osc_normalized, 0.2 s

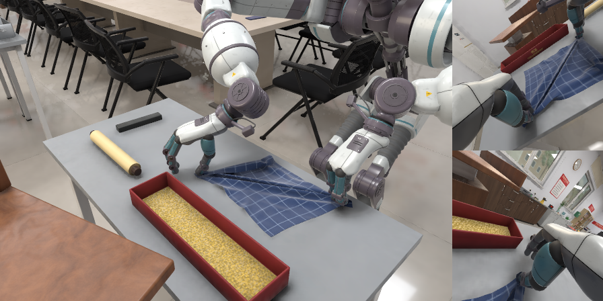R 887 -75 809, 19 -15 -97, 77 -60 24, 43, tips 20 26 153, 30 89 155, 6 89 154. L 677 261 808, 0 0 -100, -100 0 0, 0, tips 19 -49 154, 29 -63 155, 5 -60 154. Base. Camera 1303 581 1363, -54 -64 -55, -76 65 -2

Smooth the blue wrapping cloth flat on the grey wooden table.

[0.017, -0.046, 0.013, 0.000, 0.000, 0.000, 0.30, 0.000, 0.000, 0.000, 0.000, 0.000, 0.000, 0.000, 0.000, 0.000, 0.000, 0.000, 0.000, 0.000, 0.000, 0.000, 1.00, 0.000, 0.000, 0.000, 0.000, 0.000, 0.000, 0.000, 0.000, 0.000, 0.000, 0.000, 0.000]
